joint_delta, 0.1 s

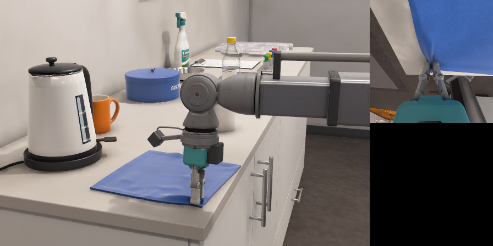R joints 39 116 95 8 -89 11, 606 -417 15, 10 9 -99, -76 -64 -14, 4. Torso joints 588. Camera 962 282 396, -41 -86 -29, -90 43 -1

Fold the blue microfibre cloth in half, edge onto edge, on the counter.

R534496496597509463501 T499
